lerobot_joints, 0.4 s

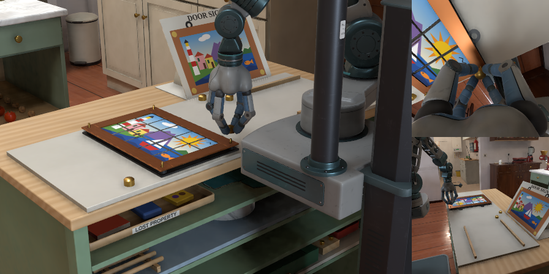R joints 71 -116 15 128 0 37 -152, 331 58 877, 0 0 -100, -96 -28 0, 19, tips 0 -19 157, 19 0 157, 0 19 157, -19 0 157. Torso joints 589. Base. Camera -838 1086 1493, 72 -58 -38, -64 -77 -2
{"j1.pos": 71.1, "j2.pos": -115.8, "j3.pos": 15.0, "j4.pos": 127.6, "j5.pos": 0.0, "j6.pos": 37.3, "j7.pos": -151.7, "grip.pos": 12, "thumb_x.pos": 0.0, "thumb_y.pos": -19.2, "thumb_z.pos": 156.5, "index_x.pos": 18.9, "index_y.pos": 0.0, "index_z.pos": 156.6, "middle_x.pos": 0.0, "middle_y.pos": 19.1, "middle_z.pos": 156.7, "ring_x.pos": -19.3, "ring_y.pos": 0.0, "ring_z.pos": 156.9, "t1.pos": 589.1, "forward.pos": 0.0, "left.pos": 0.0, "turn_left.pos": 0.0}

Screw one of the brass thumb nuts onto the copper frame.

{"j1.pos": 66.9, "j2.pos": -112.9, "j3.pos": 14.9, "j4.pos": 130.6, "j5.pos": -0.2, "j6.pos": 34.5, "j7.pos": -152.0, "grip.pos": 3, "thumb_x.pos": 0.0, "thumb_y.pos": -14.2, "thumb_z.pos": 154.5, "index_x.pos": 9.9, "index_y.pos": 0.0, "index_z.pos": 152.6, "middle_x.pos": 0.0, "middle_y.pos": 9.1, "middle_z.pos": 152.7, "ring_x.pos": -9.3, "ring_y.pos": 0.0, "ring_z.pos": 151.9, "t1.pos": 588.8, "forward.pos": 0.0, "left.pos": 0.0, "turn_left.pos": 0.0}
